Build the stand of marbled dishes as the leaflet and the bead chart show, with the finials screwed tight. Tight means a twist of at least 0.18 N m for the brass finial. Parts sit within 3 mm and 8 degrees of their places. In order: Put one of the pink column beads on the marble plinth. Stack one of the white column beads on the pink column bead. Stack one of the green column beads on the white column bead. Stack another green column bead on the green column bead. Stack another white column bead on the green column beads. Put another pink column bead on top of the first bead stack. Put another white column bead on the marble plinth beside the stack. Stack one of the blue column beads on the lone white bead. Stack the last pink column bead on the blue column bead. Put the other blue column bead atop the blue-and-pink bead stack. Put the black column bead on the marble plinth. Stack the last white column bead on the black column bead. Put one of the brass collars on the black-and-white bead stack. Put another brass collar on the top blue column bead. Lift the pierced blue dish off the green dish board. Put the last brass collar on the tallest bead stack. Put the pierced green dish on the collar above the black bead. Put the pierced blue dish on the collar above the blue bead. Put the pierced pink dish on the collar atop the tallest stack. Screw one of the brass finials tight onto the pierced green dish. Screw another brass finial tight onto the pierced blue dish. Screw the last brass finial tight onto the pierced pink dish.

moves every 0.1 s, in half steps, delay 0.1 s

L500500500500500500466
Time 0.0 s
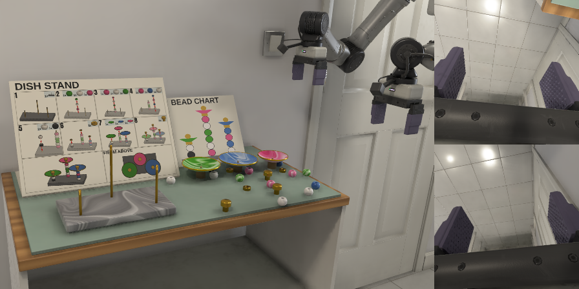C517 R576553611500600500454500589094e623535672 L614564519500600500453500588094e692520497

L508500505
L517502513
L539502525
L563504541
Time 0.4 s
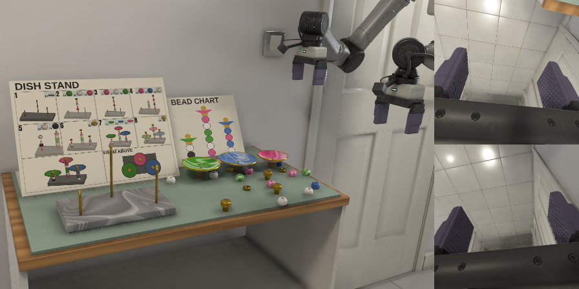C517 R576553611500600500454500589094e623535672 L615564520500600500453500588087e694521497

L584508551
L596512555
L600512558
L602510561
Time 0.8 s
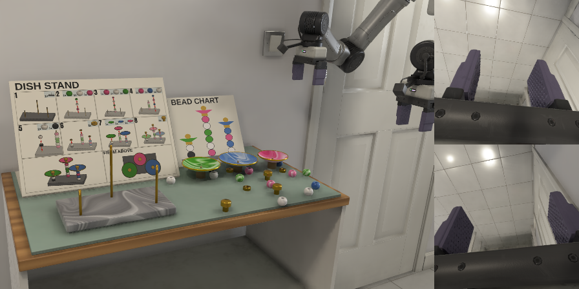C517 R576553611500600500454500589094e623535672 L634566531499600500453500588060e705525496

L600510562
L598510562e560514505
L597512560
L595512561
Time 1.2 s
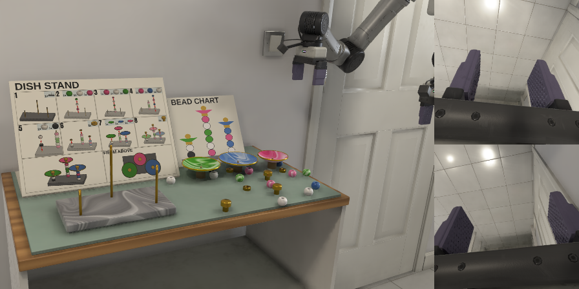C517 R576553611500600500454500589094e623535672 L655568544499600500453500588060e719529497

L598512562
L599508560
L601508559
L602508561
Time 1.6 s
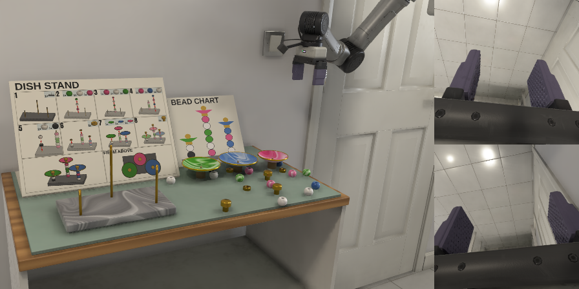C517 R576553611500600500454500589094e623535672 L675570557499600500453500588060e732532500

L603510563e560506524
L602510561
L597510557
L591508554
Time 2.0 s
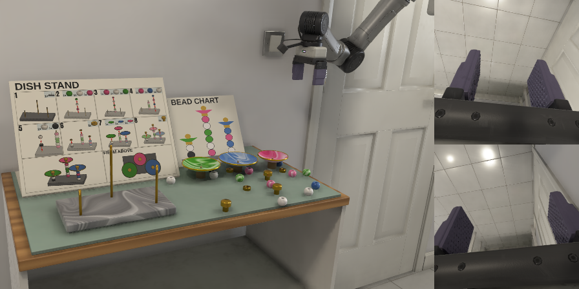C517 R576553611500600500454500589094e623535672 L696572570499600500453500588060e745534506

L570504544
L547502530
L525502517e509500506
hold
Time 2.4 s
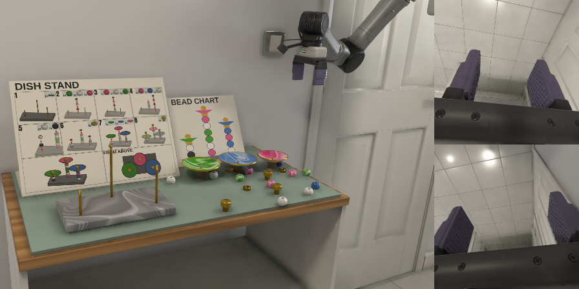C517 R576553611500600500454500589094e623535672 L710573578499600500453500588060e756534511

hold
hold
hold
R505506497
R528528485502500499500
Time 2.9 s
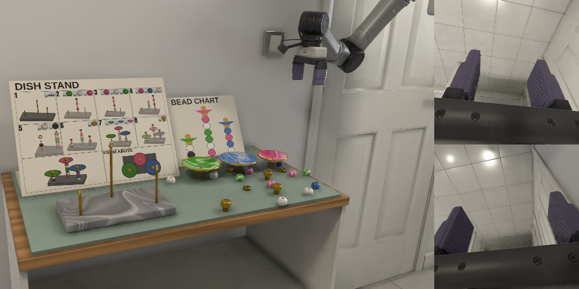C517 R576553611500600500454500589094e623535672 L710573578500600500453500588060e755534511

R569562464506502499500
R618594443511502498500
R662612427509500499500
R699612418504498500500
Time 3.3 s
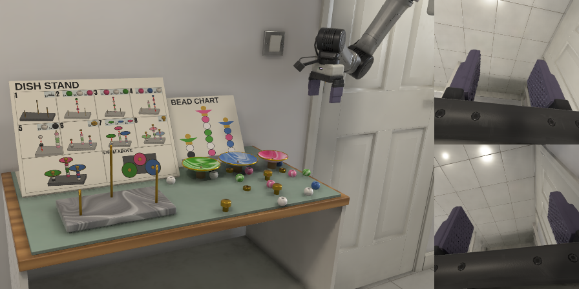C517 R594567603501600505455496589094e632540669 L710573578500600500453500588060e755534511

R721594416
R721566420497498502500
R702538430492498503500
R660516447490500499500
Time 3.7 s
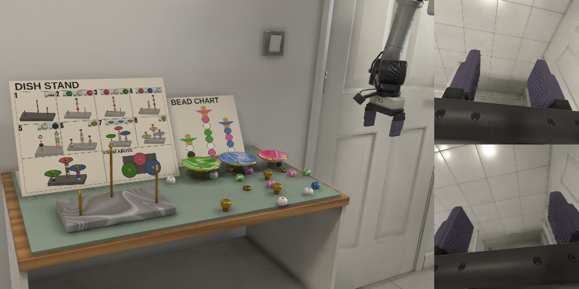C517 R638585586500600505454496588094e658549662 L710573578500600500453500588060e755534511

R605504465492500498500
R550500483494500499500
hold
L500500500
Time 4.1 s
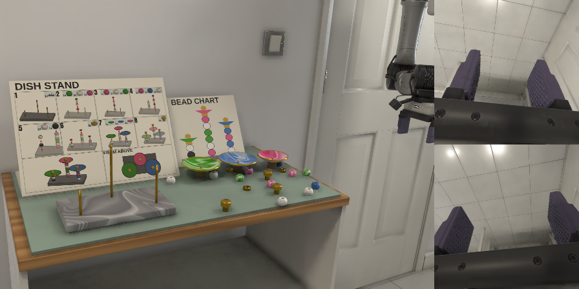C517 R658586579500600500454500589094e673550659 L710573578500600500453500588060e755534511

R498500501500500500500
hold
R500500500 B501500498
B504500493
B508500486
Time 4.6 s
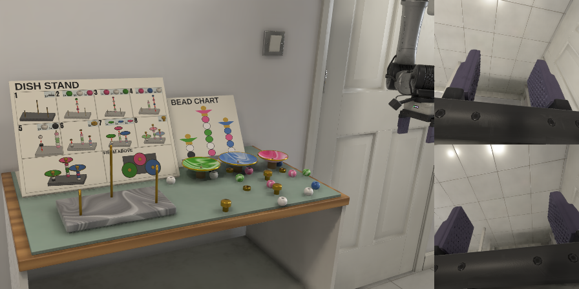C517 R657586580500600500454500589094e673550659 L710573578500600500454500589060e755534511

B513500479
B517500472
B521501465
B526502458
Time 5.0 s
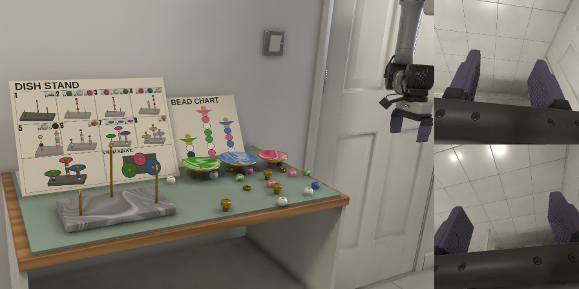C517 R650586580500600500460500592094e671550659 L703573575500600500459500591060e745534506

B531503452
B536504446
B540506441
B544509436
